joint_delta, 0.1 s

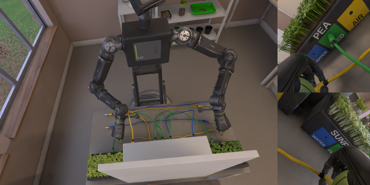R joints 25 33 -40 105 4 -83 44, 501 -242 30, 1 -24 -97, 99 -13 4, 1, tips 18 34 106, 19 57 108, 7 44 67, -10 40 59, -21 40 54. L joints 39 63 -61 96 28 -53 46, 513 403 28, 2 24 -97, -100 -4 -3, 0, tips 17 -35 106, 19 -57 108, 7 -43 67, -10 -40 59, -21 -39 54. Torso joints 461. Base. Camera 830 -43 1035, -56 -4 -83, 7 99 -10

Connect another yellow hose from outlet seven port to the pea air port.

R499501501502501500500499t502517490i503482488m500500497r500501498l500501498 L500500500501500500500499t502484491i503517488m500500498r500499499l500500498 B500500500
